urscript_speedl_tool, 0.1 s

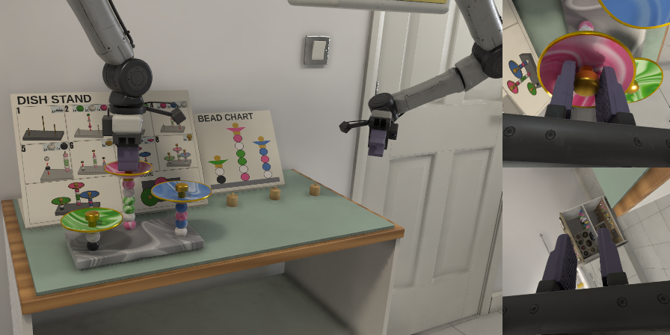R 351 334 1341, -26 44 -86, 13 90 42, 26. L -230 309 1005, 0 100 0, 17 0 -98, 25. Base. Camera 1304, 2 29 96, 100 -5 0

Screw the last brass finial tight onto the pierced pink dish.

speedl(in_tool([0.000, 0.000, 0.000, 0.00, 0.00, 0.00]), a=5) # right
rq_move(186) # right
speedl(in_tool([0.000, 0.000, 0.000, 0.00, 0.00, 0.50]), a=5) # left
rq_move(255) # left
set_base([0.000, 0.000, 0.00])
